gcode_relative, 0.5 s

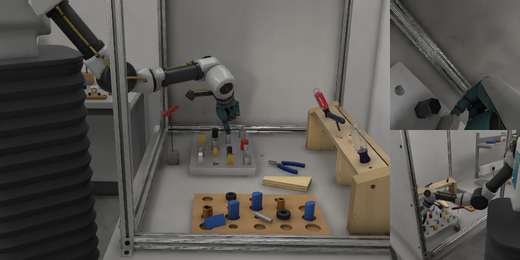R 579 -227 830, 21 -10 -97, 53 85 2, 14, tips 15 27 124, 15 66 126, 7 45 62, -10 43 56, -22 42 51. Base. Camera -265 -1407 1315, 49 81 -32, 85 -52 -1

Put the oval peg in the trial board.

G91 G1 X0.0 Y0.0 Z0.0 A0.0 B0.0 C0.0 S20.8
M100 (thumb) 0.0 -4.0 0.0
M100 (index) 0.3 4.9 0.1
M100 (middle) -1.0 -0.5 8.9
M100 (ring) 0.2 -2.7 6.5
M100 (little) -0.3 -1.6 5.1
